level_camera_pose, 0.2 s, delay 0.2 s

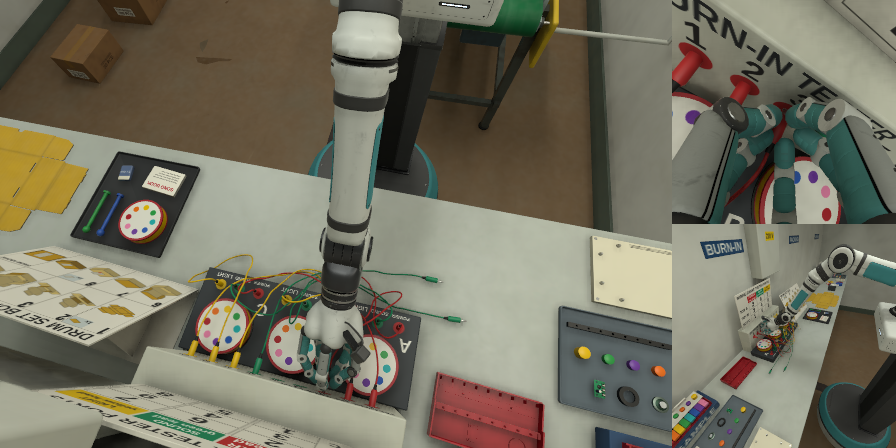R -56 677 -7, -17 62 -77, -86 28 42, 17, tips 0 -17 147, 15 -5 146, 10 13 147, -10 14 147, -16 -6 147. Base. Camera 819, -5 92 39, 100 6 0
R486669248483562423414528542017t500500500i500500500m500500500r500500500l500500500 B500500500

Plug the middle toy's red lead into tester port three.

R486668248481555419413530540002r499487495l505511495
